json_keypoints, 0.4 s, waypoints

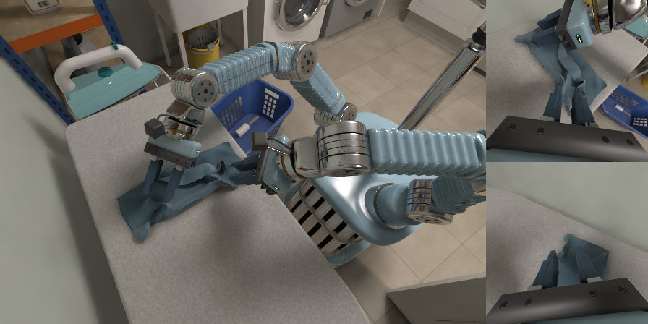R 714 -129 941, 70 42 -58, 61 -77 18, 34. L 553 -71 950, 50 -55 -67, -74 -67 1, 21. Camera 679 154 1424, -26 -44 -86, -84 54 -2
{"right": {"points": [629.6, -179.5, 1009.7, 697.4, -108.3, 935.8, 730.2, -150.0, 945.4]}, "left": {"points": [493.3, -4.5, 1030.2, 538.1, -84.7, 950.3, 568.3, -57.1, 950.1]}}

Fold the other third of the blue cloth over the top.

{"right": {"points": [593.1, -223.0, 1029.5, 648.0, -155.1, 943.3, 686.6, -183.9, 960.4]}, "left": {"points": [462.7, 16.4, 1046.4, 502.4, -65.7, 965.7, 534.4, -40.1, 965.9]}}
